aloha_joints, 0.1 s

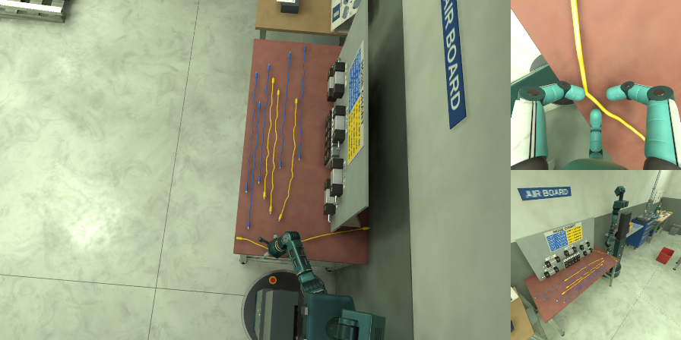R joints -112 16 61 36 -86 67, -114 323 7, 1 8 -100, 79 61 5, 36, tips 0 -27 136, 23 13 136, -23 13 137. Torso joints 839. Base. Camera -256 67 2122, 0 30 -95, 100 8 3
[-1.952, 0.281, 1.060, 0.634, -1.509, 1.176, 0.25, 0.000, -0.027, 0.136, 0.023, 0.013, 0.136, -0.023, 0.013, 0.137, 0.839, 0.000, 0.000, 0.000]

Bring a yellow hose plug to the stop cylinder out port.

[-1.942, 0.257, 1.156, 0.646, -1.556, 1.235, 0.25, 0.000, -0.026, 0.136, 0.023, 0.014, 0.137, -0.023, 0.013, 0.137, 0.839, 0.000, 0.000, 0.000]
